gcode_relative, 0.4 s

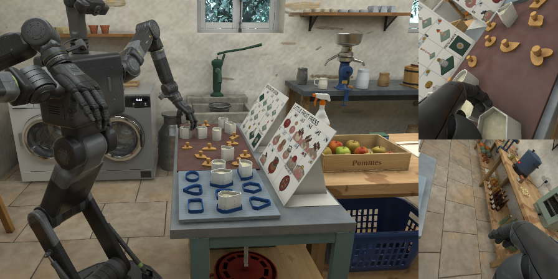R 369 -360 363, 0 0 -100, 100 0 0, 96, tips 15 -12 123, 21 106 124, 4 106 125, -13 107 122, -28 104 102. L 103 558 68, 1 0 -100, -100 3 -1, 67, tips 15 -5 125, 24 -87 125, 6 -87 125, -10 -40 66, -21 -39 59. Base. Camera 1005 -965 587, -42 85 -32, 89 45 0

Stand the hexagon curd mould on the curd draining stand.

T1 G91 G1 X0.0 Y-0.1 Z0.0
T2 G91 G1 X-0.2 Y0.8 Z-11.1 A0.0 B0.0 C0.0 S36.7
T2 M100 (thumb) 0.0 -2.3 0.1
T2 M100 (index) 0.1 3.7 0.1
T2 M100 (middle) 0.0 3.7 0.2
